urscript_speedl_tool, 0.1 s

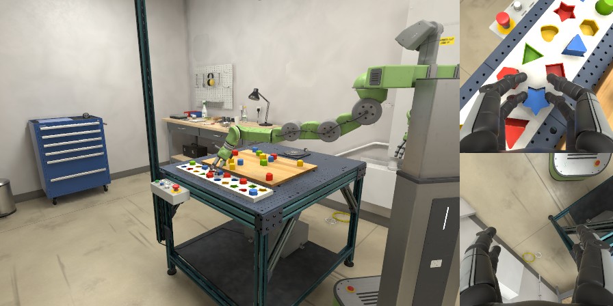R 1100 434 1553, 0 100 0, -99 0 -11, 126, tips 18 -74 147, 18 74 147, -18 74 147, -18 -74 147. L -89 472 1433, -49 86 10, 20 0 98, 31, tips 18 24 146, 18 -23 147, -18 -23 147, -18 23 147. Base. Camera 523, 0 25 97, 100 1 0

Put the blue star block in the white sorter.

speedl(in_tool([0.000, 0.000, 0.000, 0.00, 0.00, 0.00]), a=5) # right
rq_move(0) # right
set_thumb([0.000, 0.000, 0.000]) # right
set_index([0.000, 0.000, 0.000]) # right
set_middle([0.000, 0.000, 0.000]) # right
set_ring([0.000, 0.000, 0.000]) # right
speedl(in_tool([0.000, 0.000, 0.000, 0.00, 0.00, 0.00]), a=5) # left
rq_move(164) # left
set_thumb([0.000, 0.000, 0.000]) # left
set_index([0.000, 0.000, 0.000]) # left
set_middle([0.000, 0.000, 0.000]) # left
set_ring([0.000, 0.010, -0.003]) # left
set_base([0.000, 0.000, 0.00])
